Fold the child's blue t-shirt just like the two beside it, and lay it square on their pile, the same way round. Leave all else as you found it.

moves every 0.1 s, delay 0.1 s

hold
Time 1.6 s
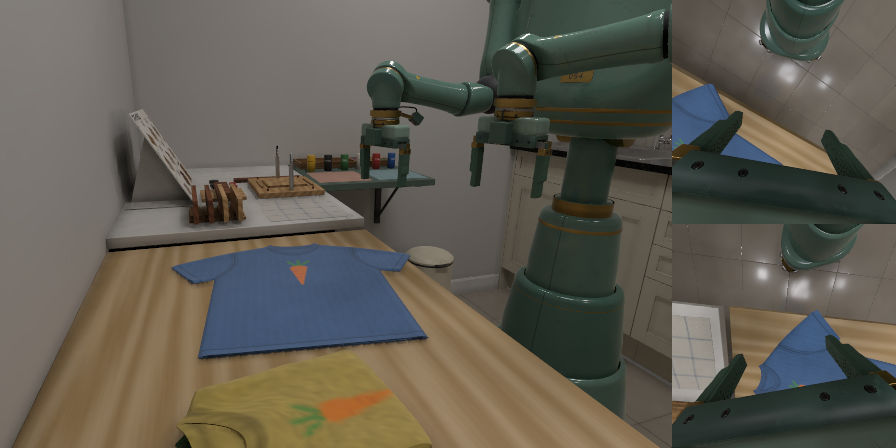C517 R528547493500600500561500421110e595497519 L577540439500600500561500421110e635470398

Re498501505
Re494502514
Re492502518
hold
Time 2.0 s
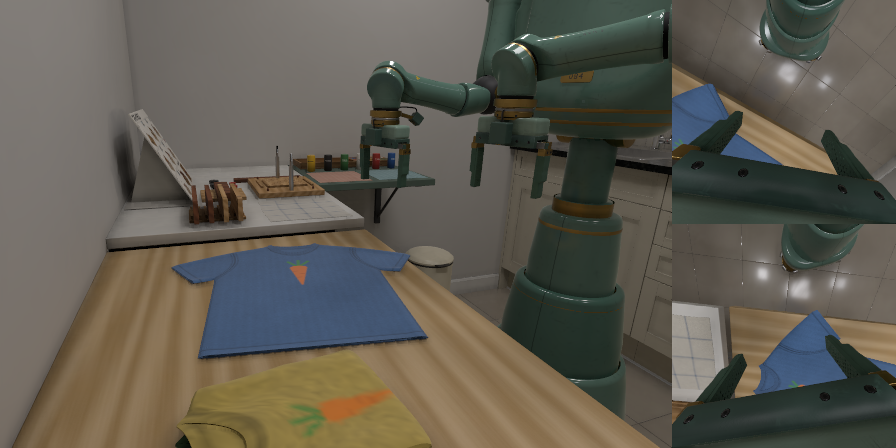C517 R528547493500600501561501421110e593497524 L577540439500600500561500421110e635470398

hold
R501499500
hold
hold
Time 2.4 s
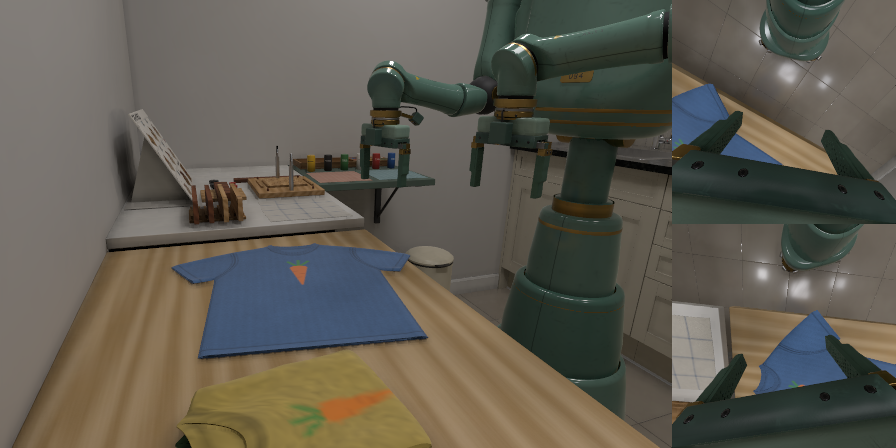C517 R528547493500600500561500421110e593498524 L577540439500600500561500421110e635470398

hold
B501500499
B504499496
B508499492
B511498488
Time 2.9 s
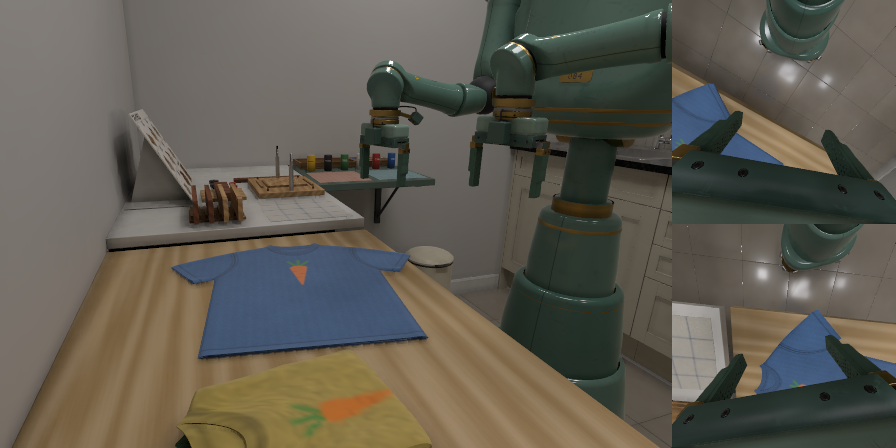C517 R528547493500600500561500420110e593498524 L576540439500600500560500420110e633470398

B515497485
B518497481
B521497478
B524496476
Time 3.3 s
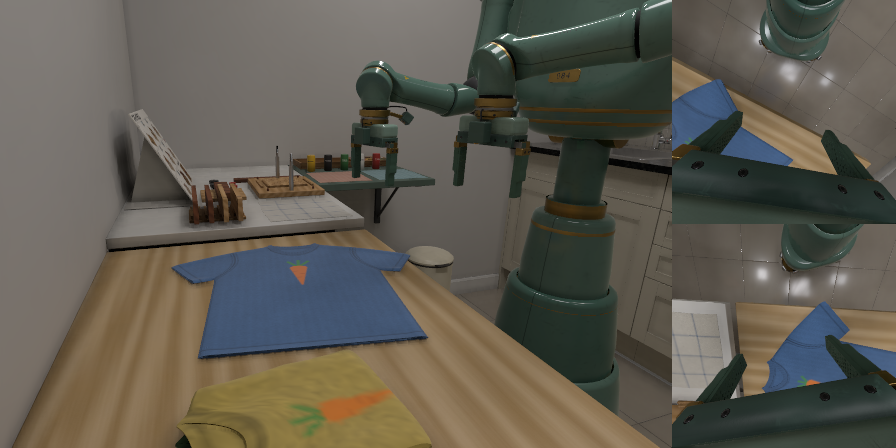C517 R521547496500600500556500417110e587498524 L566540440500600500556500417110e620470395

B527495473
B528495471
B529495470
B531494468
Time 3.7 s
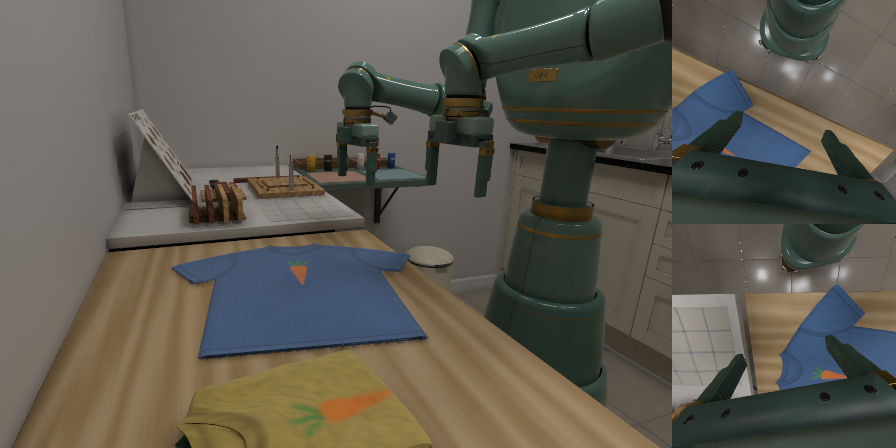C517 R512547501500600500550500413110e581498523 L553540441500600500550500413110e607470392

L501499500 B531494468
B531494468
B531494468
B530495469
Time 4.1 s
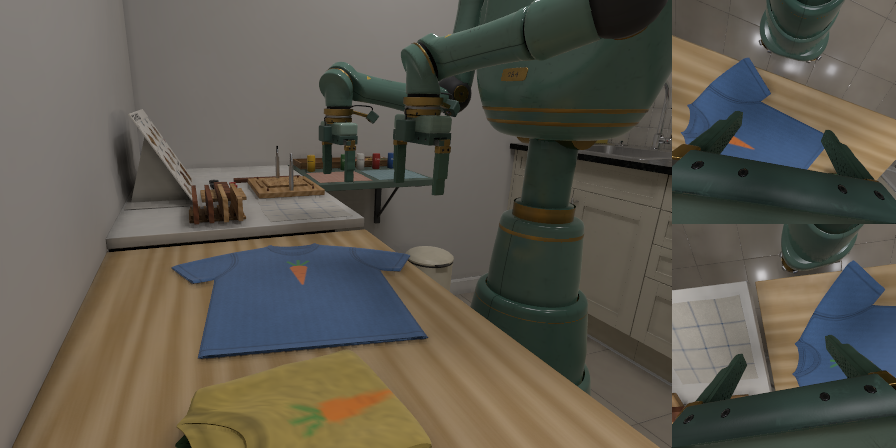C517 R500547509500600500540500408110e570498524 L534540445500600500540500408110e580470391

B529495470
B528495471
B526496474
B523496476
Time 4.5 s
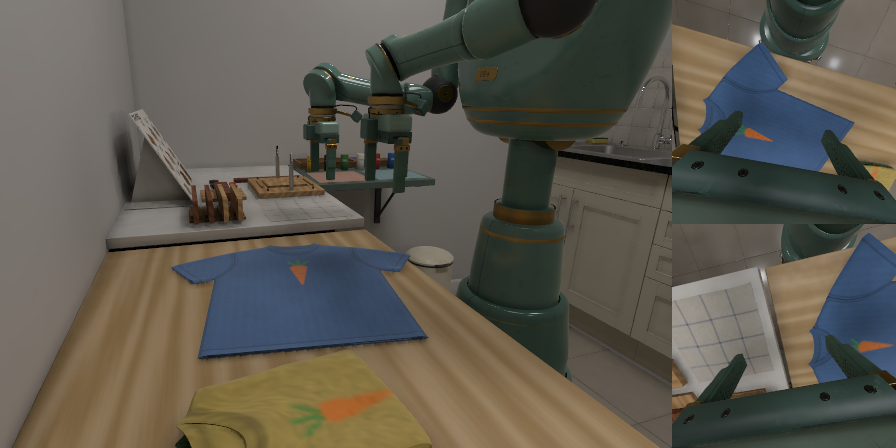C517 R491547516500600500532500405110e563498524 L520540449500600500532500405110e561470391

B520496479
B517497482
B514498486
B511498490
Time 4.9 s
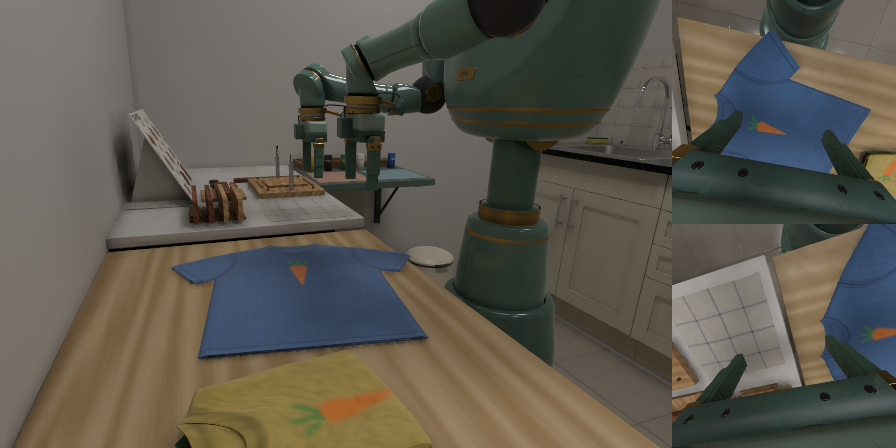C517 R486547520500600500527500404110e559498525 L512540452500600500527500404110e551470392

B507499493
hold
hold
hold
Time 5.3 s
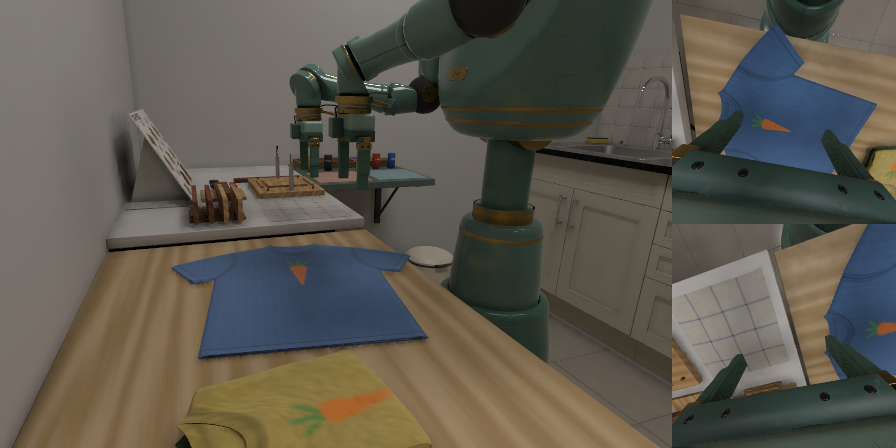C517 R485547522500600500526500403110e557498526 L509540453500600500525500403110e546470393

hold
hold
R497497496500496500500 L495497491500501500497
R496494493500492500495 L490493482500503500492
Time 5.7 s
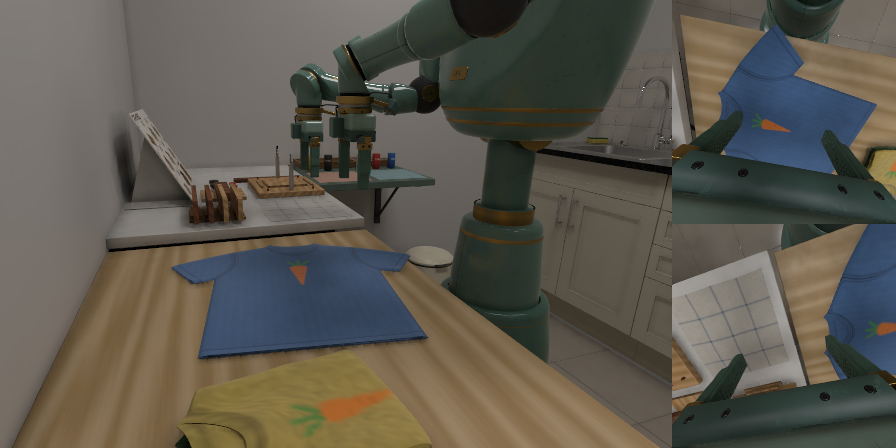C517 R484547522500600500526500403110e557498526 L509540453500600500525500403108e546470393

R493491490500490500500 L486490475500504500500
R491489487500488500495 L484488471500505500495
R489488486500487500500 L482487467500505500500
R489488485500486500496 L481487465500506500494
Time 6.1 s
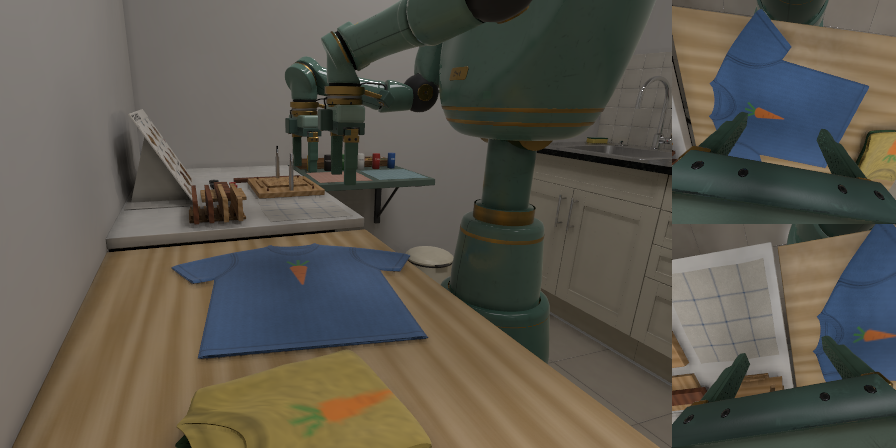C517 R481543516500600501544501410101e552496526 L502535440500600500518500402097e546465384

R489488484500485500500e484495505 L480486464500506500500
R489487484500484500496 L480485464500506500494
R489487485499484500500 L480486465500506500500
R489487485499485500497 L480487466500506500496
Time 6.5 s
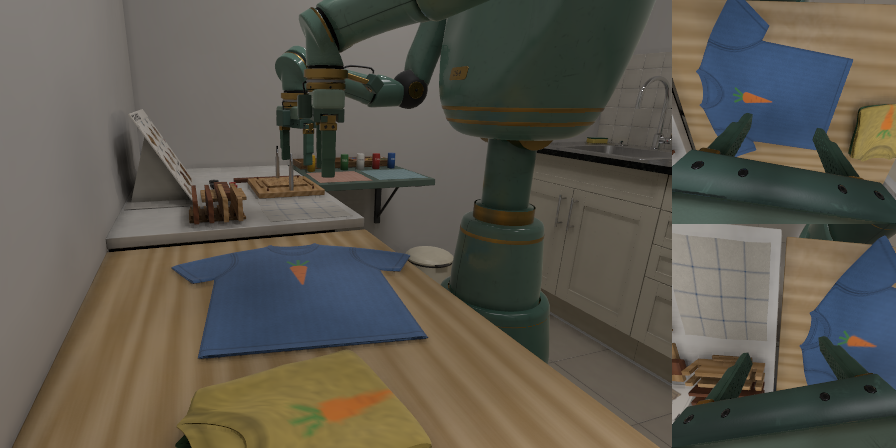C517 R476537509500600500563500423093e545494528 L493529424500600500509500400085e547460377

R490488486500486500500 L481488467499505500500
R491489488500487500497 L483488470499504500497
R493490490500489500500 L485489474500504500500
R494492491500491500500 L488490479500504500500
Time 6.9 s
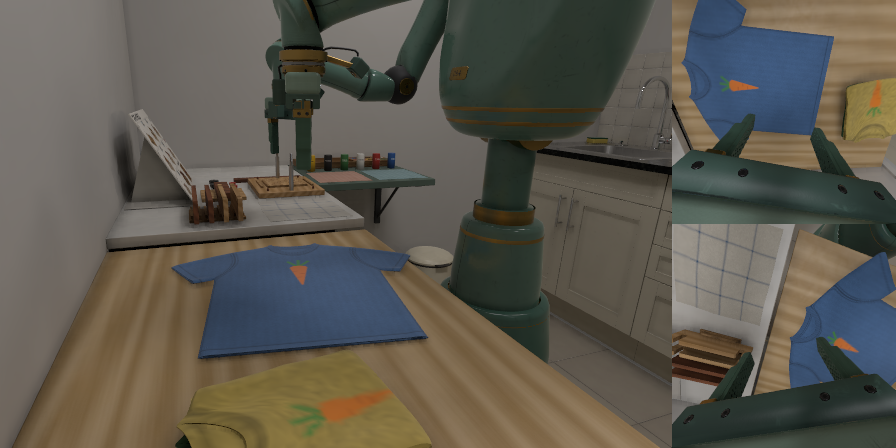C517 R472533504500600501576500435087e540492528 L487525412500600500503500400078e547457374

R497496495 L493494487
hold
hold
hold
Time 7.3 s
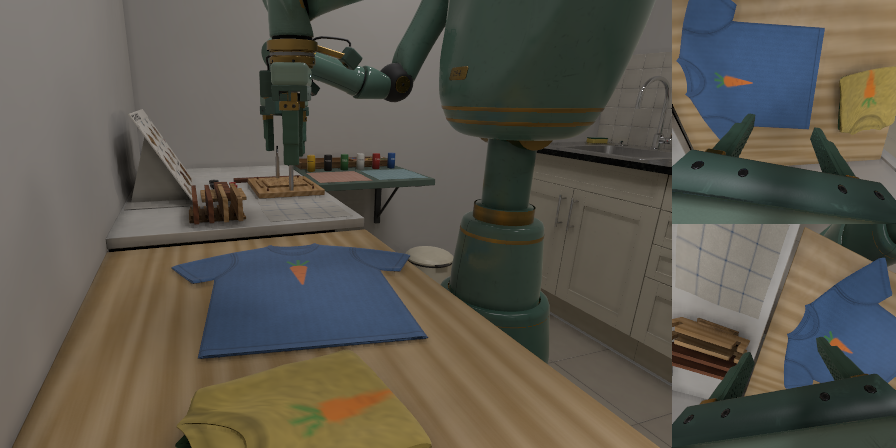C517 R471532502500600501580500439087e537491527 L484523408500600500500500400078e546455373

hold
R499497496499497501503 L499499497500504500503
R498495493499494501497 L498497494500508500497
R497493492500493500500e492497502 L497496493500511500500
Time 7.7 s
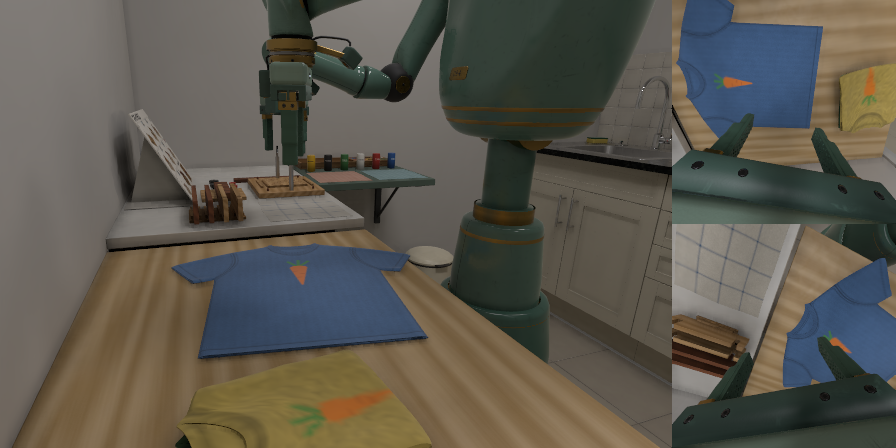C517 R471531501499600500581501442088e537491527 L484522407500600500496500400081e546455373

R496493492500493500500e490495503 L496496492500513500497
R494493492500492500500 L495496492500514500500
R494493492500491500495 L495496491500515501500
R494492491500490500500 L495496491500516501500
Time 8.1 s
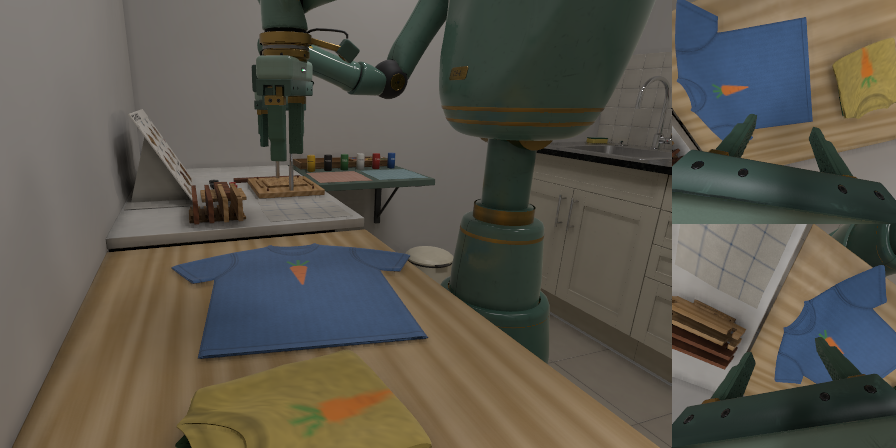C517 R468528497499600500588500453079e533488527 L482521403500600500474500404074e546454372

R494492489500490500500 L494495490499517500497
R493492489500490500500 L494494489499518500507
R493492489499489500495 L494495489500519500500
R492491488499489500500 L495495489500519500500
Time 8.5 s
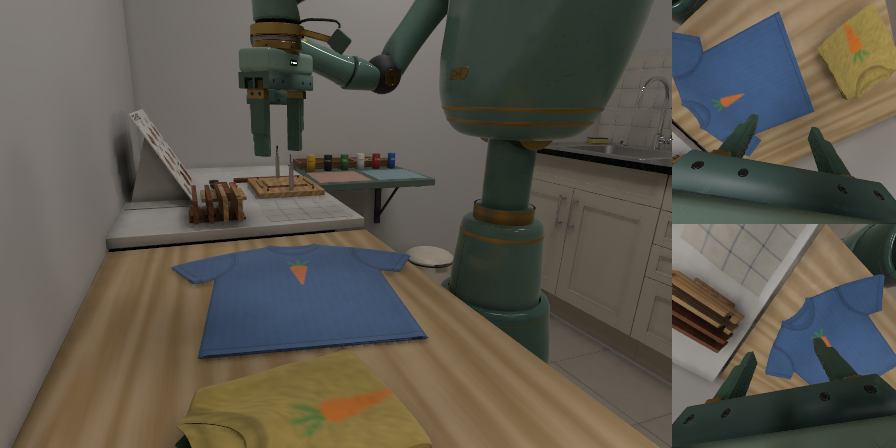C517 R465525493500600500595500467074e528485525 L479519398500600500449500414071e546453372

R492490487500489500497 L494495489500519500496
R492489488500489501500 L494495488500519500500
R492489489500489501497 L493495488500519500496
R493490490500489500500 L494495489499519500500
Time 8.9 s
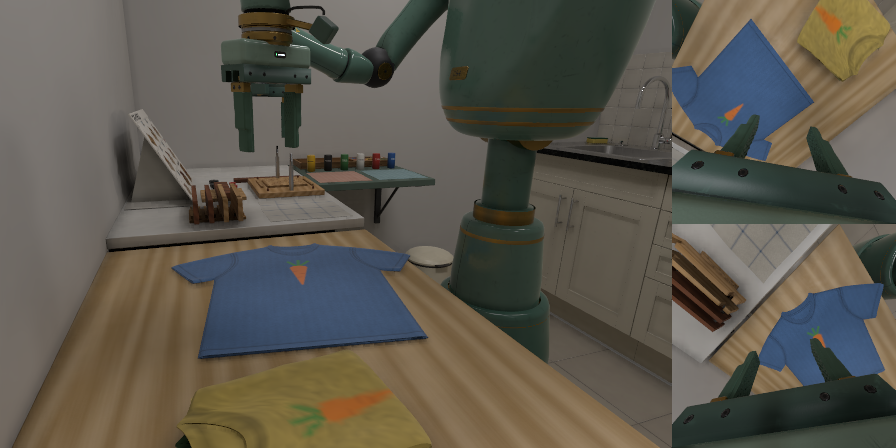C517 R462521487499600500599501483068e524482523 L477517393500600500427500432065e545452372

R493490490500489500500 L494495490499518500500
R493491490500490500500 L495495489500518500500
R493491489500490500495 L495495489500517500497
R494491490500490500500 L495496490500516501507
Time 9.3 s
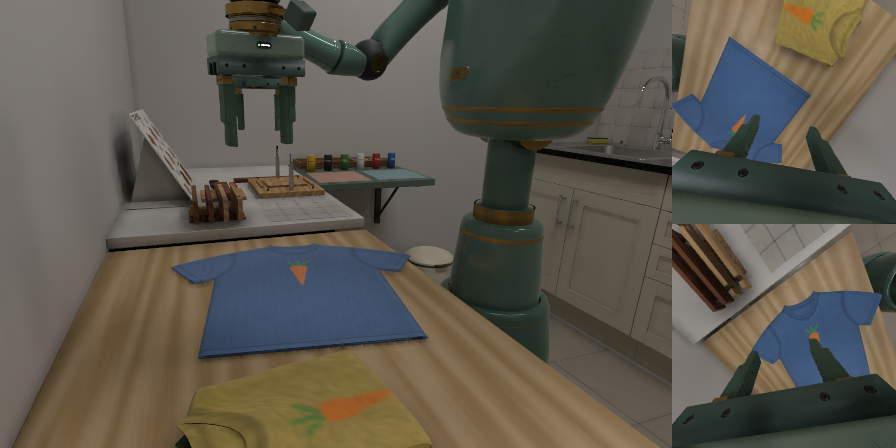C517 R459517483500600500600500497063e520478521 L475515389500600500413500451062e544451372

R494492491500491501500 L495496491500516501500
R494493492500492500500 L495496491500515500500
R495493493499492500497 L496496492500513500500
R495494494499493500500 L496496493500511500500
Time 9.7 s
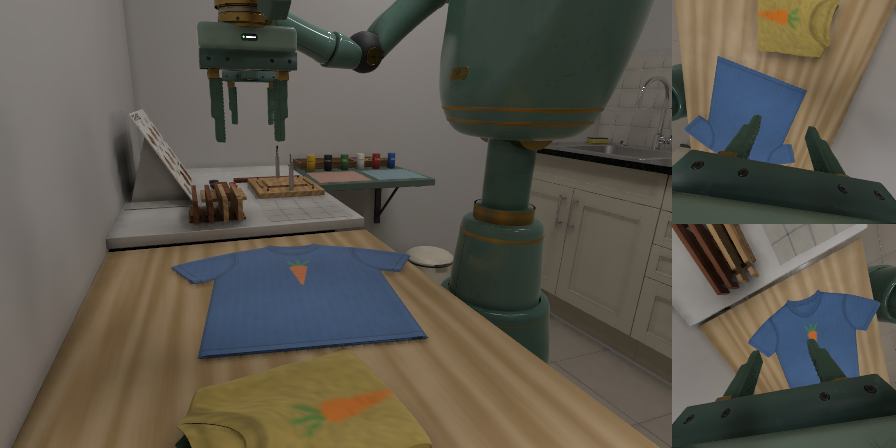C517 R456514479500600500599500511060e517475518 L472513385500600500404500472062e543450373

R496495495500495501500 L496497494499509500503
R498497497500497500500 L498498497499505500500
R500498499500499500500 L500499499500502500495
hold
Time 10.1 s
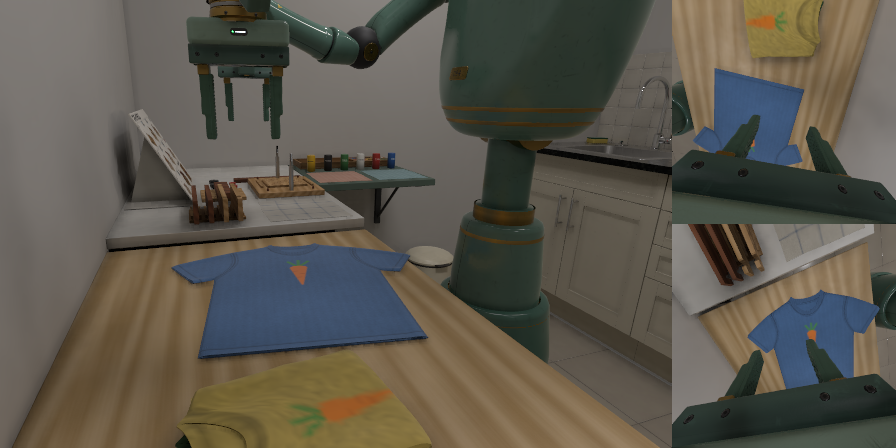C517 R455512478500600500598500517060e515472516 L471513383500600500401500484065e542449374

R501500500
L501500500500500500505
hold
hold
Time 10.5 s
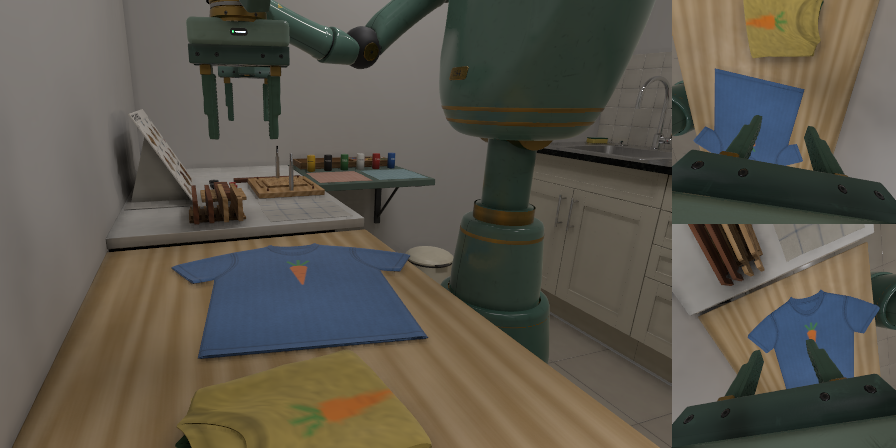C517 R455513477499600500599501517060e515472516 L471513383500600500401500484060e542449374

hold
R501501500 L500500501
R501504500e502506498 L500503501e500505500
R501508500e501511498 L500508501e501512500
R501513499e500516500 L500514500e501518499
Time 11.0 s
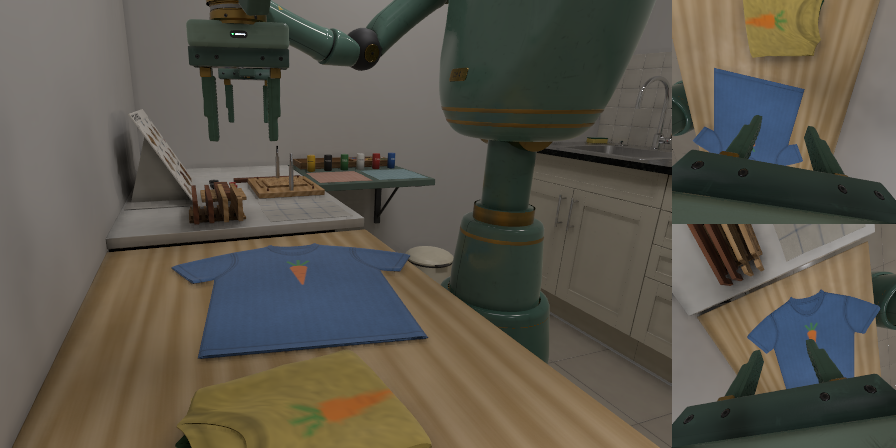C517 R455515477500600499599501517060e516475515 L471514383500600500401500484060e542451374

R500517500e499519501 L500517500e501522500
R500521500e500522501 L500521500e501525500
R500525500e501524499 L500525500e501527500
R501528500e501525499 L501528500e500528500
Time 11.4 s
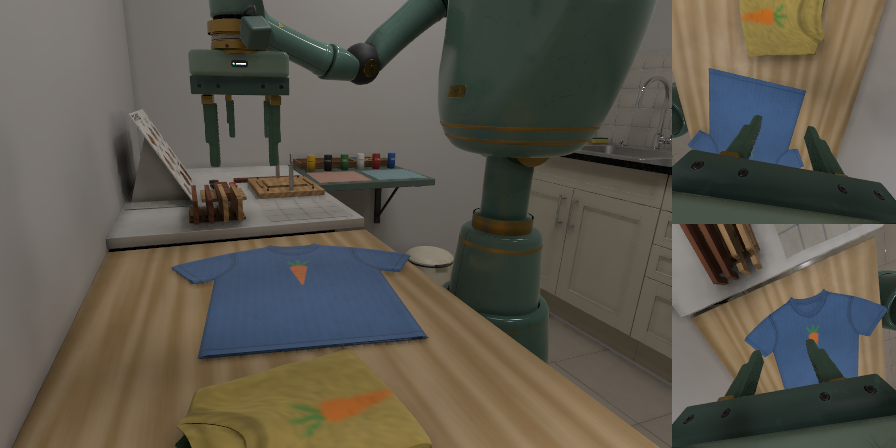C517 R455524477499600500599501517060e516484515 L471524383500600500401500483060e542462374

R501526500e501524500 L501526501e500526500
R500521501e499522501 L500521501e500524499
R500519501e499522501 L500518500e500523498
R501520501e499523501 L501520500e500523497
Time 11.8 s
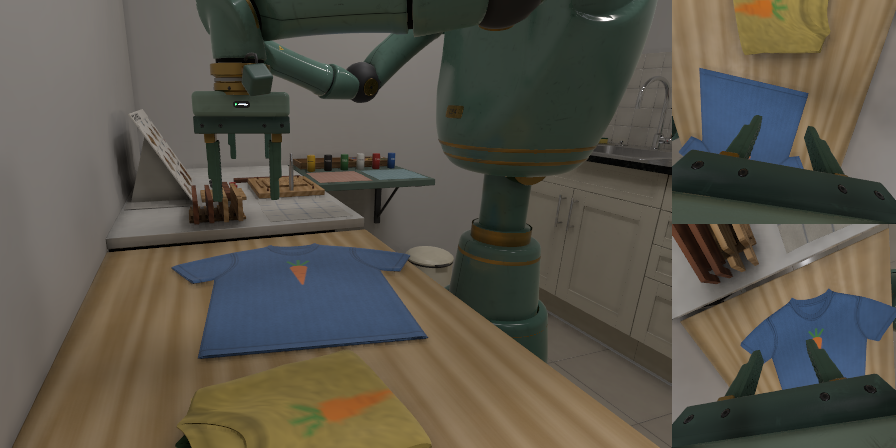C517 R455534477499600500599501517060e516494515 L471534383500600500401500484060e542472374

R501520500e499523501 L501521500e500523497
R500521500e498522501 L500521500e500523498
R500520500e498522501 L500520500e500523498
R501520500e498522502 L501519500e500523497
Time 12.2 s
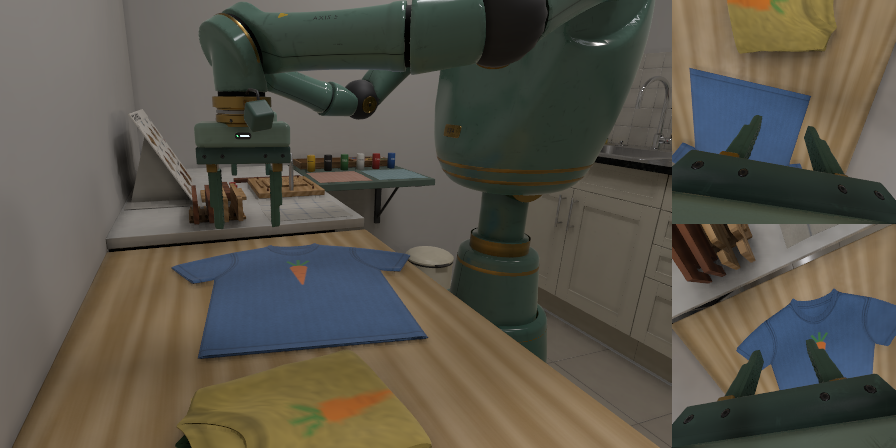C517 R455543477499600500599501517060e515504516 L471543383500600500401500484060e542482373

R501519500e498522502 L501519500e500522497
R501520500e498522501 L500521501e499522497
R500520500e498523501 L500520501e499522497
R500521500e498523501 L500520500e499524497
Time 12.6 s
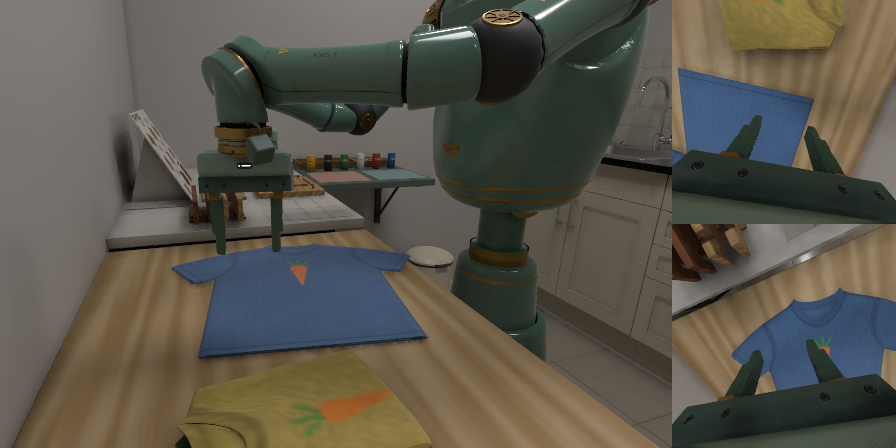C517 R455552477499600500599501517060e514513517 L471552383500600500401500484060e542492372

R500519500e497523502 L500519500e499523496
R501519500e497523503 L501520500e499523496
R501520500e497523502 L501520500e499523496
R500520501e497523502 L501520500e499523496
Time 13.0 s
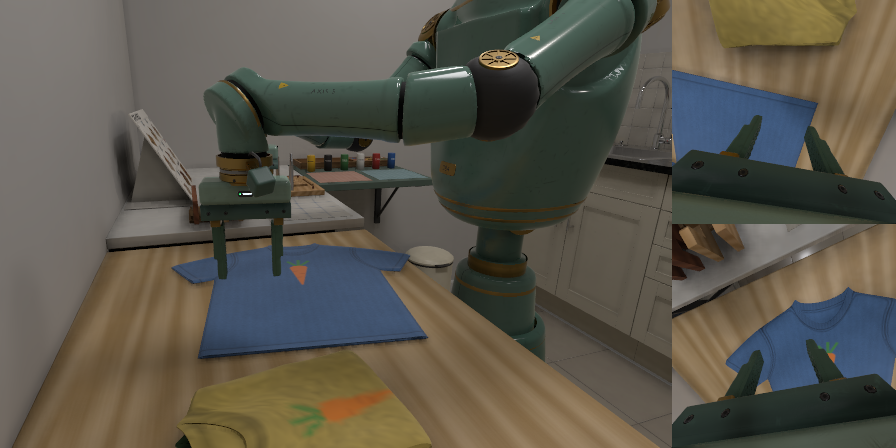C517 R455559477499600500599501517060e514521517 L471559383500600500401500484060e542499370

R500521500e497523502 L500520500e499523496
R501521500e497523502 L500520500e499523496
R501519500e497523502 L501519500e499522495
R501519500e497523502 L501519500e499522495
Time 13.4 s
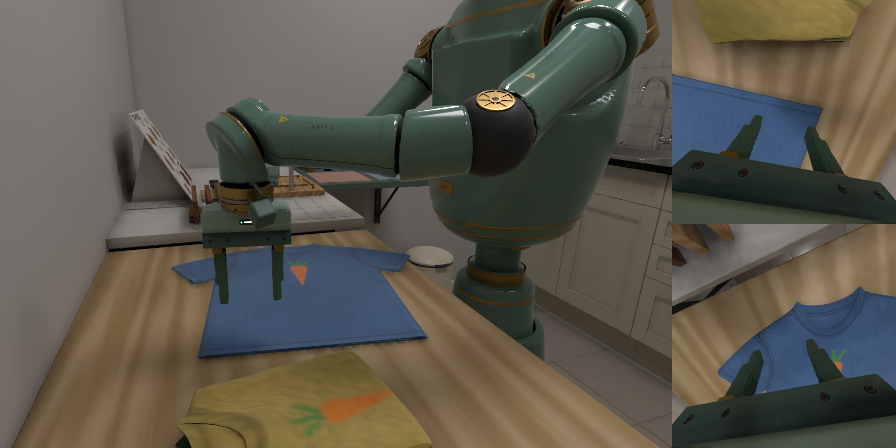C517 R455569477499600500599501517060e513531518 L471568383500600500401500484060e542509369

R500519500e496523503 L500520500e498522495
R500517501e494522504 L500517501e498521494
R500513501e492521506 L500513500e498519492
R501508500e494514505 L500508500e499513494
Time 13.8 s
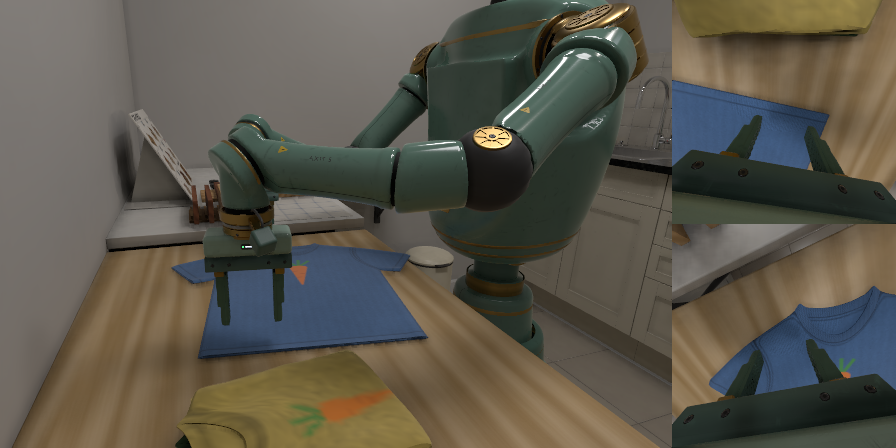C517 R455576477499600500599501517060e511541520 L471576383500600500401500484060e541519366

Re497506502 L501503500
hold
R501500500
hold
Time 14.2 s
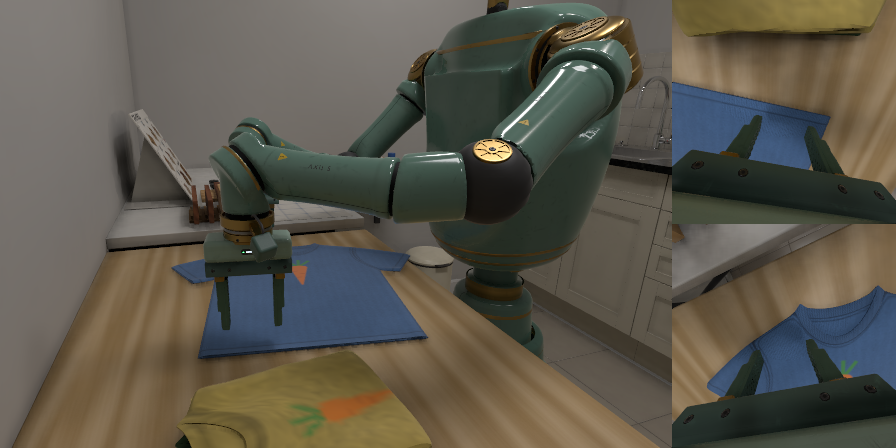C517 R455577477499600500599501517060e509545521 L471577383500600500401500483060e541522364

hold
R500508501 L500507500500500501500
R500515501 L501514500
R500516500 L501516499
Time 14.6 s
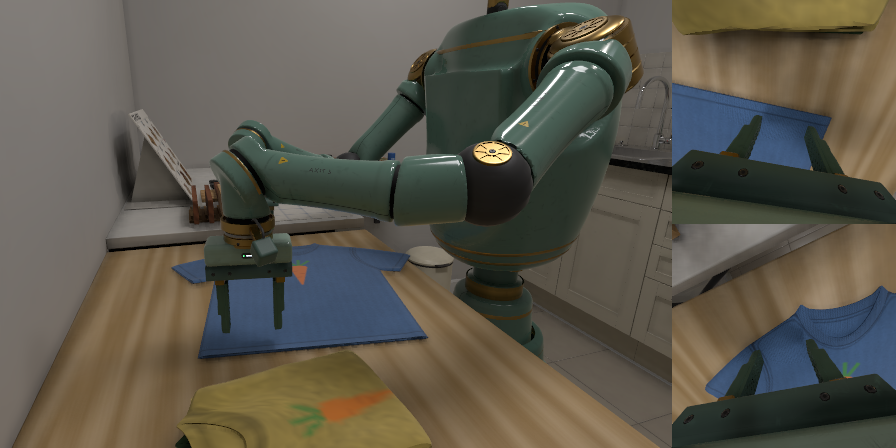C517 R455581478500600500599500517060e511546520 L471580383500600500401500483060e542523365

R500514500 L500514499
R501511501 L500511500
R501509501 L500509500
R500507500 L500506500
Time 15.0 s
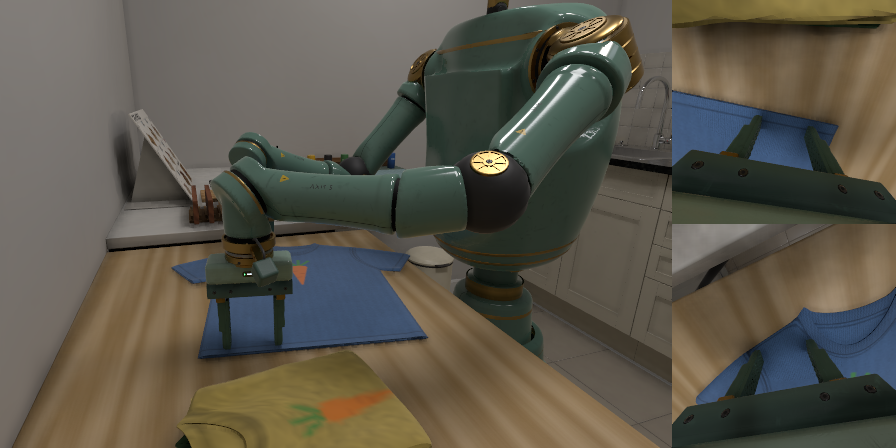C517 R455586478499600500599501517060e514548517 L471586383500600500401500483060e542525366

R500505500 L501504500
R500505500501500500500 L501505500
R501506500
L501505501
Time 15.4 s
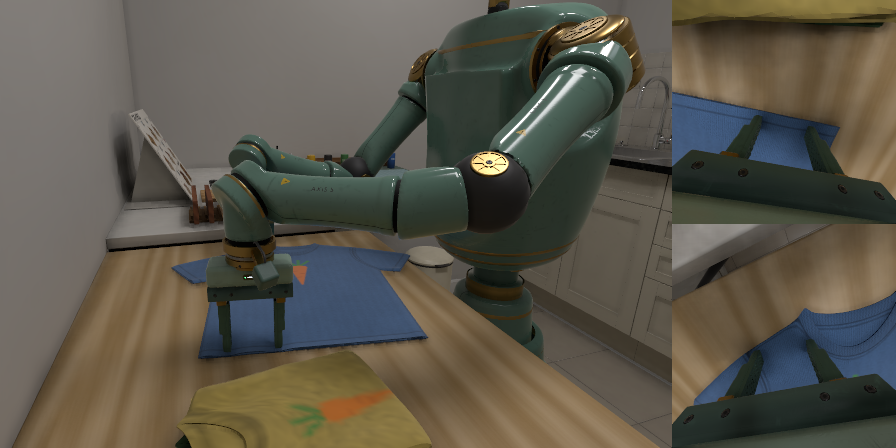C517 R455586478500600500599500517060e514547517 L471586383499600500401499484060e542525367

hold
hold
R500506500500500500493 L501505500500500500494
hold
hold
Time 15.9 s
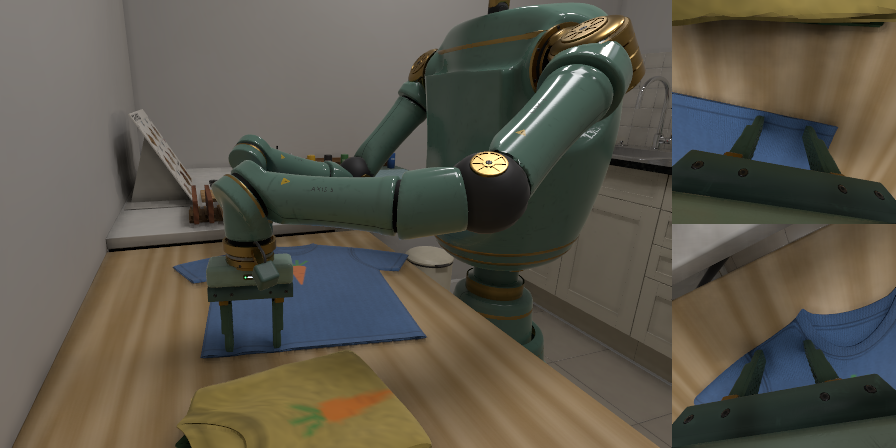C517 R455586477500600500599500517054e513547517 L471586383499600500401499484054e542525367

L500505500
R500506500500500500495 L500505500500500500495
hold
hold
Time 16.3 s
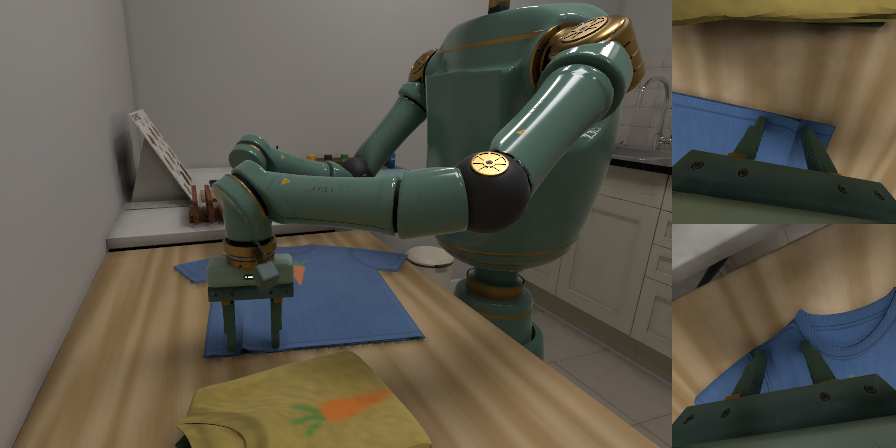C517 R455586477500600500599500517049e514547517 L471586383499600500401499484049e542525367

hold
R500506501500500500494 L500505500500500500494
hold
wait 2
R500506501500500500495 L500505500500500500495
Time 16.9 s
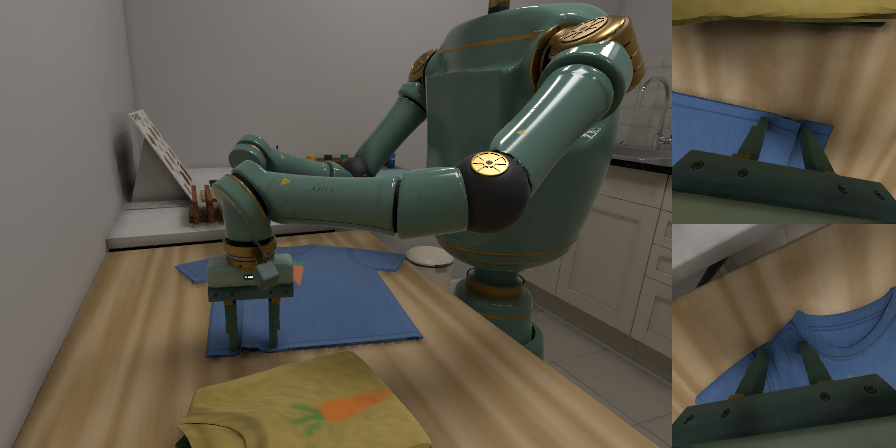C517 R455586477500600500599500517044e514547517 L471586383499600500401499483044e542525367

hold
hold
hold
R500506501501500500494 L500505500500500500494
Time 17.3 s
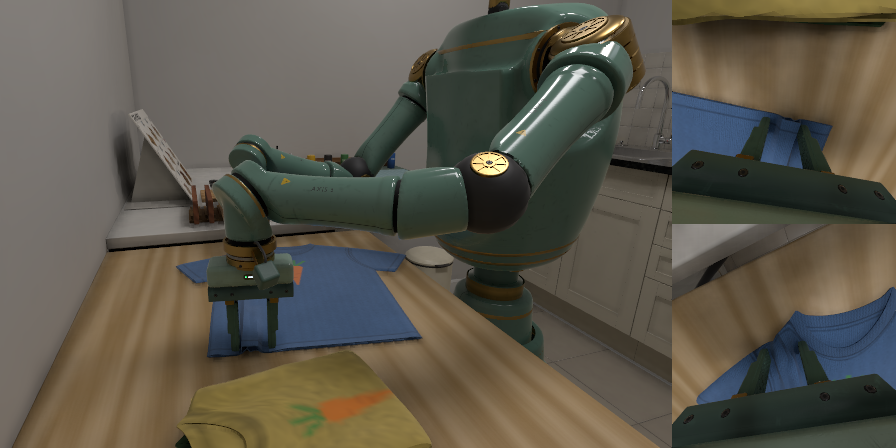C517 R455586477500600500599500517039e514547517 L471586383499600500401499483039e542525367

hold
hold
hold
R500506501500500500495 L500505500500500500495
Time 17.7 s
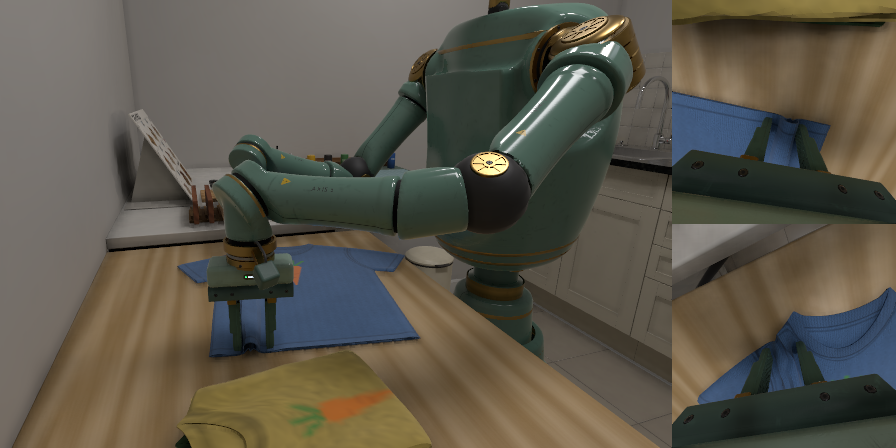C517 R455586477500600500599500517034e514547517 L471586383499600500401499483034e542525367

hold
hold
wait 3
R500506501500500500494 L500505500500500500494
hold
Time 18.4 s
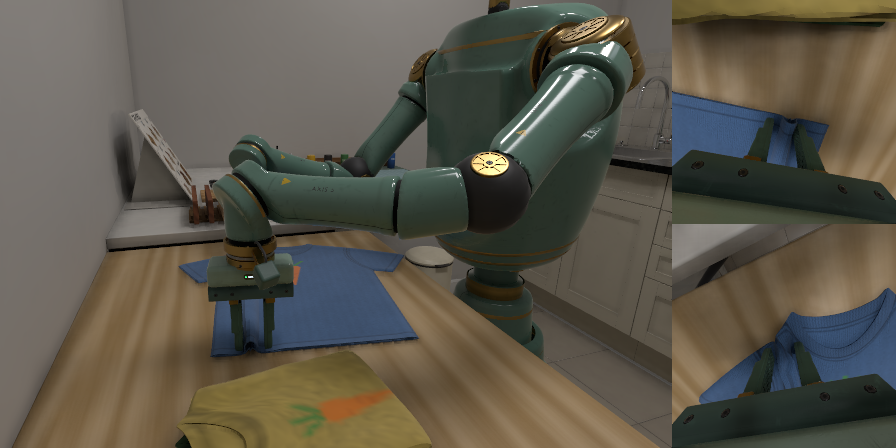C517 R455586477500600500599500517030e514547517 L471586383499600500401499483029e542526367

L500505499500500500490
hold
R500506501501500500495 L500505499500500500504
hold
